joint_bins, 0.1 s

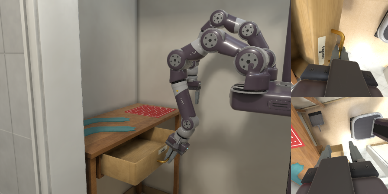R joints -2 30 23 103 -1 25 93, 428 -173 926, -1 -1 -100, -100 0 1, 59. L joints 0 62 44 94 -1 -47 -88, 391 183 712, 46 -2 -89, -89 -1 -46, 10. Torso joints 755. Base. Camera -79 1127 1203, 53 -83 -18, -84 -54 0

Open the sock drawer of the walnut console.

128 128 128 128 128 128 128 160 129 127 130 132 126 128 130 14 128 128 128 128
